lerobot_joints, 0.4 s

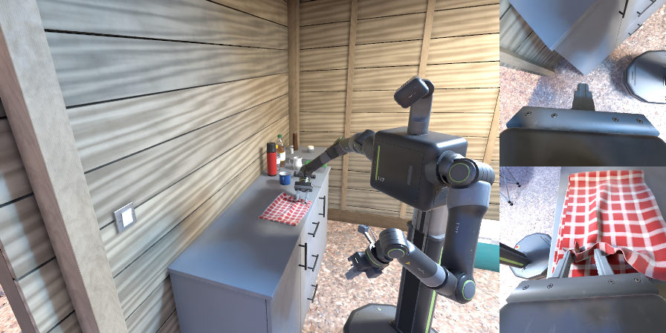R joints -37 66 63 146 -66 -121, 206 -604 19, 50 55 -67, 72 -69 -3, 44. L joints 21 18 115 50 -107 -66, 497 176 160, 25 -49 -83, -96 1 -29, 0. Torso joints 802. Camera 1047 769 830, -33 -88 -34, -93 37 -6
{"right_j1.pos": -36.9, "right_j2.pos": 66.4, "right_j3.pos": 62.8, "right_j4.pos": 145.9, "right_j5.pos": -66.0, "right_j6.pos": -121.4, "right_grip.pos": 40, "left_j1.pos": 20.5, "left_j2.pos": 17.6, "left_j3.pos": 115.3, "left_j4.pos": 49.5, "left_j5.pos": -107.4, "left_j6.pos": -65.8, "left_grip.pos": 0, "t1.pos": 801.8}

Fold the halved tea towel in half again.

{"right_j1.pos": -29.9, "right_j2.pos": 65.6, "right_j3.pos": 55.6, "right_j4.pos": 140.1, "right_j5.pos": -72.5, "right_j6.pos": -120.9, "right_grip.pos": 40, "left_j1.pos": 20.6, "left_j2.pos": 17.6, "left_j3.pos": 115.3, "left_j4.pos": 49.5, "left_j5.pos": -107.5, "left_j6.pos": -65.7, "left_grip.pos": 0, "t1.pos": 801.6}
